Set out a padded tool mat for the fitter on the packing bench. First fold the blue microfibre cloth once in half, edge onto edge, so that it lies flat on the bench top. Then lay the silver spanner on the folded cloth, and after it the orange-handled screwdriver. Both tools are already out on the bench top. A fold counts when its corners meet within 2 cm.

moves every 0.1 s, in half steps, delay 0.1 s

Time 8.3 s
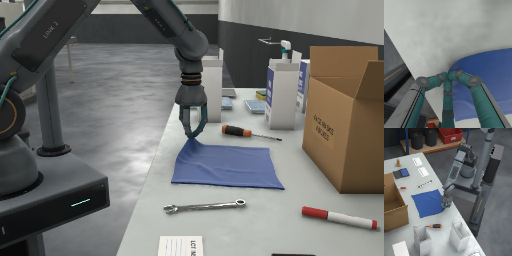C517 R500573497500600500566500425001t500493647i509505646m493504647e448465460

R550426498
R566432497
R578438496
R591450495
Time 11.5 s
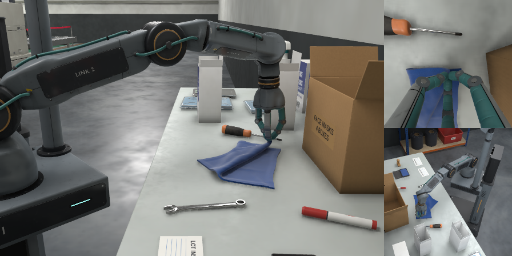C517 R557579496509600504566497425001t500493647i509505646m493504647e480509461

R500522500499500502500
R498514499499500502500
hold
hold
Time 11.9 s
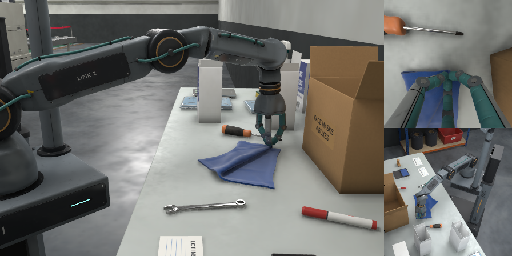C517 R558582496507600503566498425001t500493647i509505646m493504647e482513461

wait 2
Rt500520487i476486482m523487482
Rt500508493i488493491m511494491
Rt500493498i502502498m496502498
Rt500489499i507505500m491506500
Rt500488500i508506501m490507501
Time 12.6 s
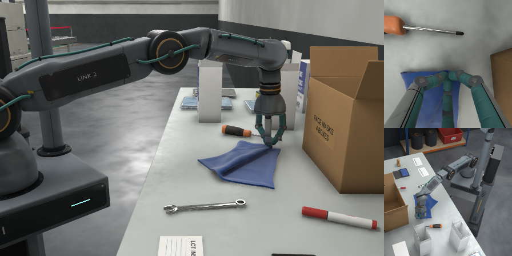C517 R558583496507600503566498425003t500491646i510504646m492504646e482513461

hold
Rt500497501i503502501m497502501
Rt500501500
hold
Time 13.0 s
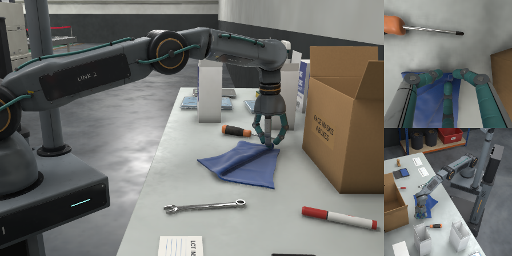C517 R558583496507600503566498425023t500480646i517510647m484510646e482513461

Rt500501500
hold
hold
Rm499500501
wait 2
R498486499501500498500t500488500i510506500m488507500
R498474499m486508500
R497456498503500495500m486508499
R495440497502500494500i504502500m496503500
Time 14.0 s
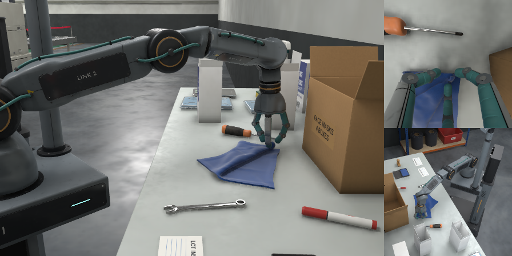C517 R558580496508600504566497425043t500471647i524514647m474515647e481511461

R490418493503500492500m501500500
R479408488503504492500m503498500
R453424470504518498500
R422454451502532504500
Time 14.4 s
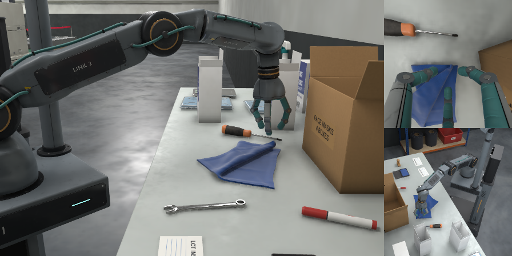C517 R556567495512599505565496424047t500469647i527515647m472516647e475495458

R399482435500542507500
R388498430499546509500
R383504426499546512500
R381506425499546512500
